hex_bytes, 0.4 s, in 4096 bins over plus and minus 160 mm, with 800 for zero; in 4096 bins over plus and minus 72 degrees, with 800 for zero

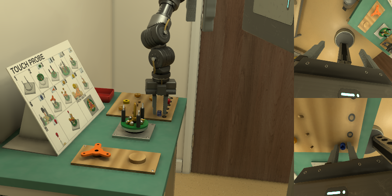R 64 572 1431, 0 100 -1, 100 0 7, 27. L 115 140 875, 0 100 0, -18 0 98, 110. Camera 592, 1 34 94, 100 -3 0

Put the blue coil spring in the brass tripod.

8058008027FF7FE801E17800800800800800800000
